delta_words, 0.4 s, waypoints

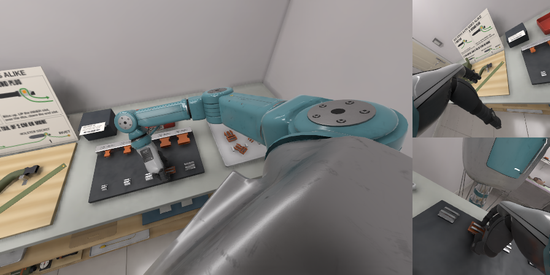R -141 509 242, 29 96 6, 25 -1 -97, 11, tips 17 28 107, 18 65 108, 6 43 70. L -451 302 19, 0 100 0, 75 0 -66, 96, tips 15 12 123, 21 -106 124, 4 -106 125. Base. Head -49 52. Camera 528, 0 78 62, 100 0 0

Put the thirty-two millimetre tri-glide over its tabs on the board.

R down 1 tipaway 0 open 2t500498500i500502500m500500500 L right 0
